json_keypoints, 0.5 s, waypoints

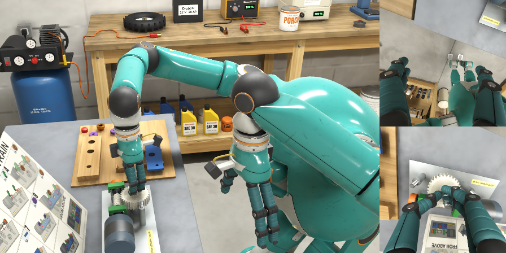R 513 -62 83, 0 6 -100, -3 100 6, 0, tips 0 -9 145, 12 5 147, -12 9 147. L 394 266 228, 0 0 -100, 0 -100 0, 126, tips 0 75 145, 12 -74 147, -12 -74 147. Base. Camera 716 741 742, -35 -79 -51, -91 41 -1
{"right": {"points": [513.3, -68.4, 202.7, 513.2, -71.5, 82.3, 512.5, -51.5, 83.4], "thumb": [0.0, -9.1, 145.4], "index": [11.5, 5.5, 146.7], "middle": [-11.5, 9.3, 146.9]}, "left": {"points": [394.3, 266.3, 347.9, 394.4, 193.2, 227.9, 394.3, 339.3, 227.9], "thumb": [0.0, 75.1, 145.4], "index": [11.5, -74.1, 146.5], "middle": [-11.5, -74.1, 146.5]}, "base": [0.0, 0.0, 0.000]}

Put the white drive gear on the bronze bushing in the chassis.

{"right": {"points": [513.4, -68.5, 194.3, 513.4, -71.6, 73.9, 512.7, -51.6, 75.1], "thumb": [0.0, -3.2, 143.0], "index": [11.5, 1.3, 144.9], "middle": [-11.5, 4.2, 145.0]}, "left": {"points": [394.2, 266.3, 348.0, 394.4, 193.2, 228.0, 394.2, 339.3, 228.0]}}
